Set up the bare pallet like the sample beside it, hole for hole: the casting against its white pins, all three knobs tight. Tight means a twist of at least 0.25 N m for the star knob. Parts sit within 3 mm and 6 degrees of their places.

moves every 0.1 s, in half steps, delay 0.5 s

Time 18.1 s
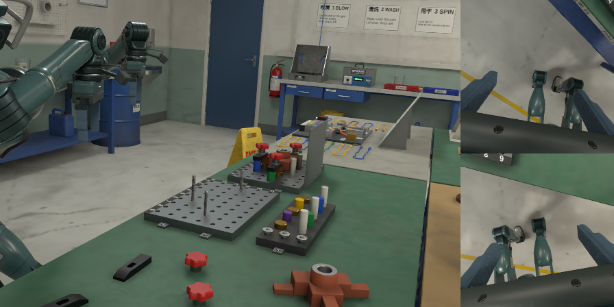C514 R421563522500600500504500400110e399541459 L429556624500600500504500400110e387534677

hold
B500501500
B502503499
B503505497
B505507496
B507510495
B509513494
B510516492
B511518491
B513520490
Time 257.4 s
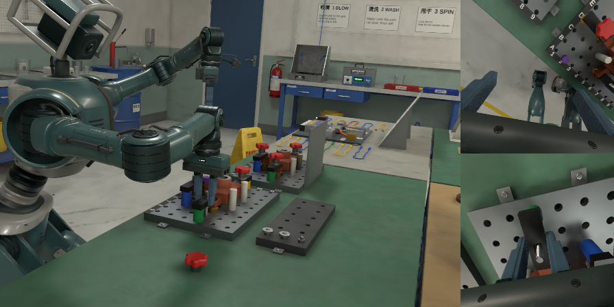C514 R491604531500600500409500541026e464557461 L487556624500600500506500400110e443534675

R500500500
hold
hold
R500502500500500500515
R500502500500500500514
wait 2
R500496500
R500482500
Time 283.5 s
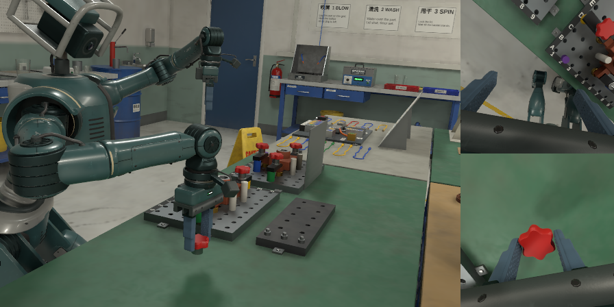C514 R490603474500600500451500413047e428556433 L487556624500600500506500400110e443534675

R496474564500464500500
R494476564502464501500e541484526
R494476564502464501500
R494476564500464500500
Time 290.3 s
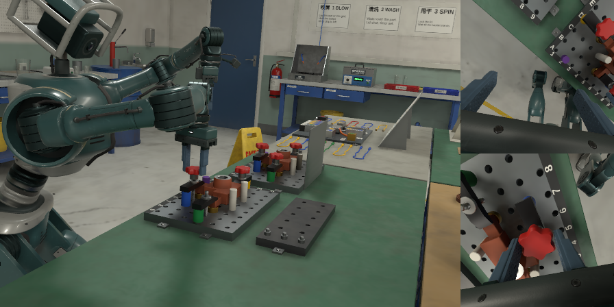C514 R482593560500600501431500572047e473537486 L487556624500600500506500400110e443534675

R498502499500608500500
R500502500500604500500
R500502500500584500500
R500502500500558500500
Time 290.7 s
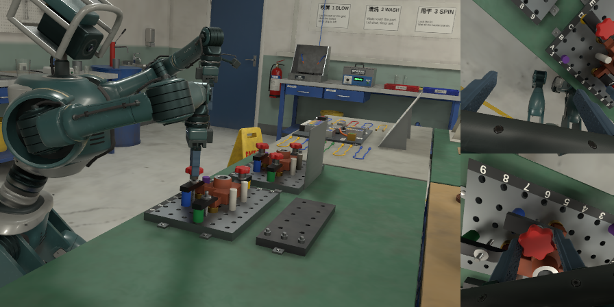C514 R482593560501600500504500600047e471533486 L487556624500600500506500400110e443534675

R500502500500530500500
hold
hold
R500502500500500500515
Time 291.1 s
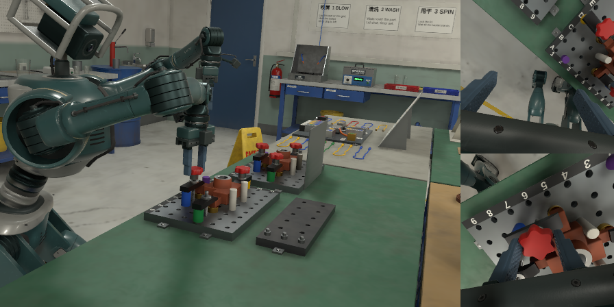C514 R482593560501600500570500571047e470530487 L487556624500600500506500400110e443534675

hold
R500500500
hold
R500498500501496498500
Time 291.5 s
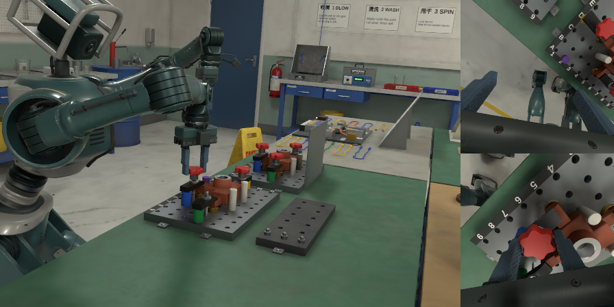C514 R482593561501600500579500561047e470529487 L487556624500600500506500400110e443534675

R500498500501488498500
R500498500500474500500
R500500500499450502500
R502500501500426500500
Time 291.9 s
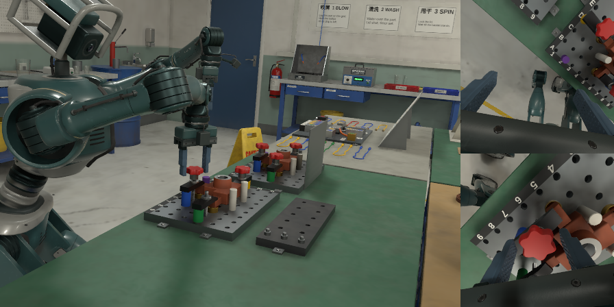C514 R482593560501600500579500561062e470529487 L487556624500600500506500400110e443534675

R502500501500410500500e505512498
R500500500500402500500
R498500499500398500500
R498500499498396499500
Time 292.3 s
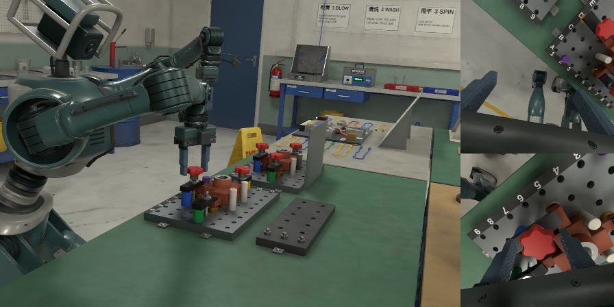C514 R482593560501600500565499576062e471530486 L487556624500600500506500400110e443534675

R500500500501396498500
R500500500500396500500
R501500498500396500500
R500502500498396499500e502510501
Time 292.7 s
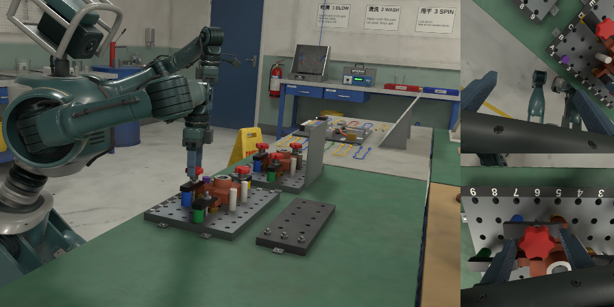C514 R482593560500600501499499600062e472534486 L487556624500600500506500400110e443534675

R500500500500396500500e502508501
R499500502500396500500
R500500500500398500500
R500502500498396499500
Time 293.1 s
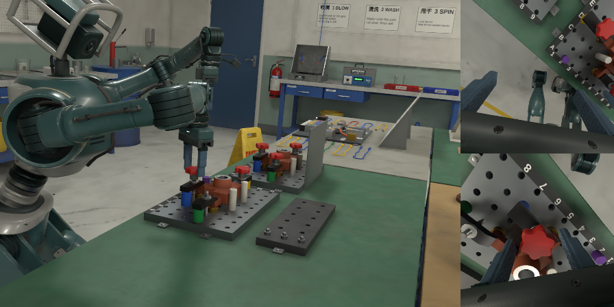C514 R482593560500600501429500571062e473538485 L487556624500600500506500400110e443534675

R501500503500396500500
R499500502500396500500
R500500500500396500500
R500500500498396499500e502506501
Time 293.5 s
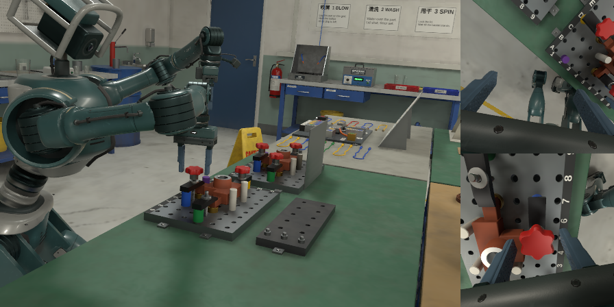C514 R482593560500600501400500501062e473540485 L487556624500600500506500400110e443534675

R500500500498396499500e502504501
R500500500500396500500
R500500500500396500500
R501500498500398500500
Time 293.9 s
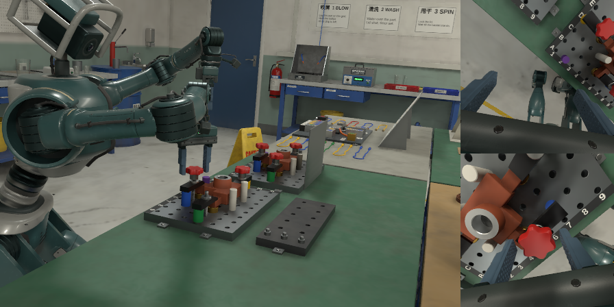C514 R482593560500600500428500431062e474544486 L487556624500600500506500400110e443534675

R500500500498398499500
R500500500498396499500
R500500500500396500500
R500500500500400500500
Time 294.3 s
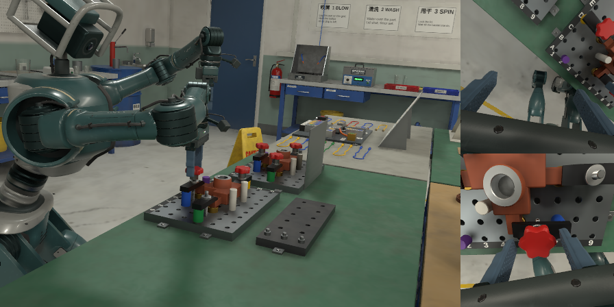C514 R482593560500600500497500400062e475546486 L487556624500600500506500400110e443534675

R500500500500420500500
R499500502500444500500
R500500500498472499500
hold
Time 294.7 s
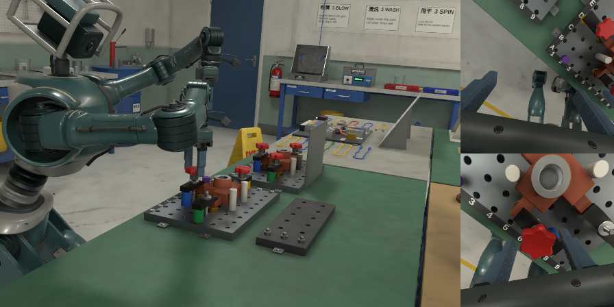C514 R482593560501600500567500426062e475548486 L487556624500600500506500400110e443534675

R500500500500498500500
R500500500500500500460
R500500500500500500460
R500500500500500500460
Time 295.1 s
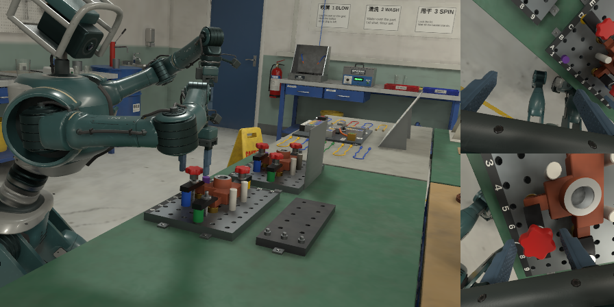C514 R482593561501600500592499462062e475550486 L487556624500600500506500400110e443534675

R500500500500500500460
R500500500500502500490
R500500500500500500490
R500500500500504500490
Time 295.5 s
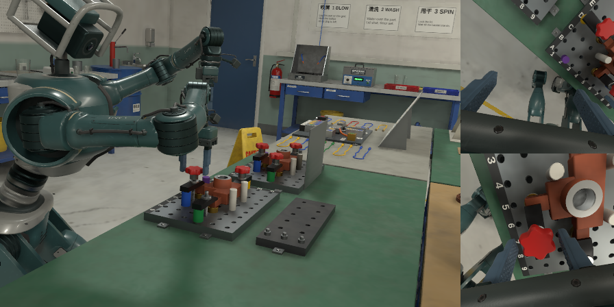C514 R482593561501600500593499463049e475550486 L487556624500600500506500400110e443534675

R500500500500524500500e498492499
R500500500500548500500e498488499
R500500500502576501500
R498500499502596501500
R498500499502606501500
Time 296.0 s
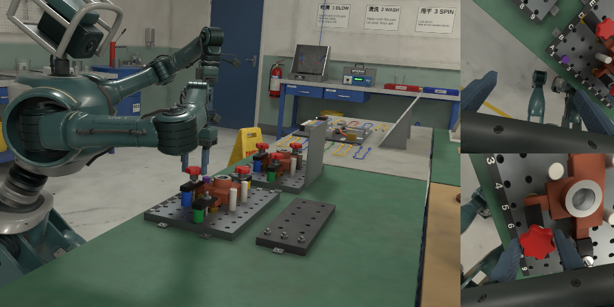C514 R482593561501600500593499462047e475550486 L487556624500600500506500400110e443534675

R498500499502608501500
R498500499502608501500
R498502499502608501500e497486496
R498502499502610501500
